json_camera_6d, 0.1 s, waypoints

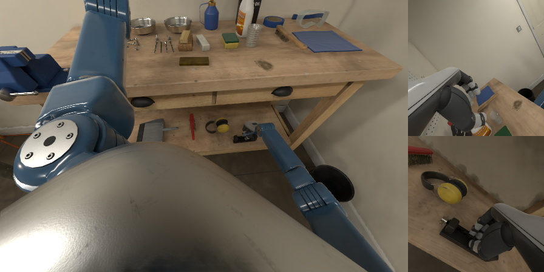R 325 4 1087, 0 57 82, -10 -82 57, 4, tips 21 54 176, 33 79 179, 9 80 178, -15 61 79, -31 60 72. L 18 -608 336, 41 55 73, -91 19 37, 54, tips 21 -28 177, 34 -104 178, 9 -104 178, -14 -57 94, -30 -55 84. Camera 1184, 0 -57 -82
{"right": {"position": [0.325, 0.004, 1.087], "rotation": [-0.995, 0.083, -0.053, -0.098, -0.815, 0.571], "gripper": 0.004, "thumb": [0.021, 0.054, 0.176], "index": [0.033, 0.079, 0.179], "middle": [0.009, 0.080, 0.178], "ring": [-0.015, 0.061, 0.079], "little": [-0.031, 0.060, 0.072]}, "left": {"position": [0.018, -0.608, 0.336], "rotation": [-0.061, 0.817, -0.574, -0.911, 0.189, 0.366], "gripper": 0.054, "thumb": [0.021, -0.028, 0.177], "index": [0.034, -0.104, 0.178], "middle": [0.009, -0.104, 0.178], "ring": [-0.014, -0.057, 0.094], "little": [-0.030, -0.055, 0.084]}}

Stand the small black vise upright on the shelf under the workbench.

{"right": {"position": [0.325, 0.000, 1.081], "rotation": [-0.995, 0.080, -0.054, -0.097, -0.814, 0.573], "gripper": 0.000, "thumb": [0.024, 0.076, 0.167], "index": [0.030, 0.064, 0.172], "middle": [0.008, 0.068, 0.172], "ring": [-0.014, 0.061, 0.079], "little": [-0.030, 0.059, 0.073]}, "left": {"position": [0.018, -0.608, 0.335], "rotation": [-0.061, 0.817, -0.574, -0.917, 0.181, 0.355], "gripper": 0.055, "thumb": [0.021, -0.029, 0.177], "index": [0.034, -0.104, 0.178], "middle": [0.009, -0.104, 0.178], "ring": [-0.014, -0.057, 0.093], "little": [-0.031, -0.056, 0.084]}}
